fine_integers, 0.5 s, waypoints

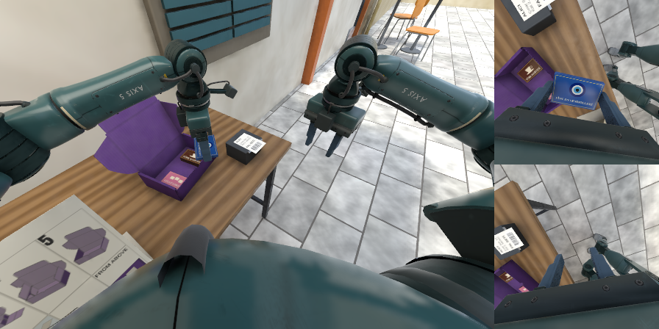R 396 -290 1040, 1 0 -100, -86 -51 0, 50. L 487 0 1029, 0 0 -100, -100 0 0, 85. Base. Head -14 49. Camera 104 -19 1364, 64 -16 -75, -25 -97 0
39581,-29003,103993,-27296,15503,-87,4992,48685,25,102949,-22227,22194,-19,8475,0,0,0,-2510,8512

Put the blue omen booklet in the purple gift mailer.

39617,-29024,103970,-27292,15502,-78,4992,48719,1,102938,-22225,22193,-4,7500,2995,-5812,1325,-2513,8510
